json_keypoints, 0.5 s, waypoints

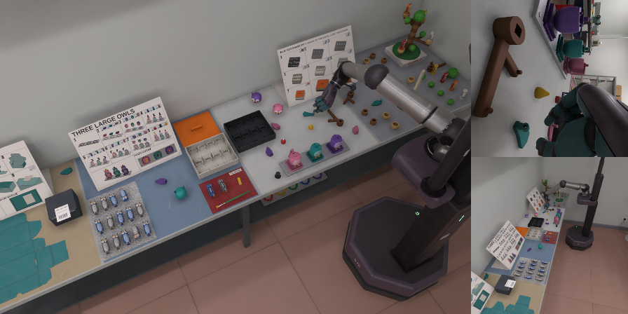R 616 217 55, 36 61 -71, -86 50 0, 9, tips 15 29 124, 15 64 125, 6 43 74, -10 40 66, -21 39 59. Base. Camera -463 1087 1526, 54 -21 -81, -42 -90 -5
{"arm": {"points": [572.9, 143.6, 139.8, 628.2, 209.6, 55.0, 603.1, 224.2, 55.0], "thumb": [14.9, 29.5, 123.9], "index": [15.5, 63.8, 125.1], "middle": [6.3, 43.2, 74.2], "ring": [-9.8, 40.2, 65.8], "little": [-21.4, 38.8, 59.4]}, "base": [0.0, 0.0, 0.000]}

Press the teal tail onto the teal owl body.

{"arm": {"points": [571.9, 143.7, 99.2, 627.8, 209.1, 14.3, 602.6, 224.1, 14.3], "thumb": [14.9, 29.4, 123.9], "index": [15.3, 63.1, 125.1], "middle": [6.2, 43.1, 74.3], "ring": [-9.8, 40.2, 65.4], "little": [-21.0, 38.9, 59.1]}, "base": [0.0, 0.2, 0.000]}
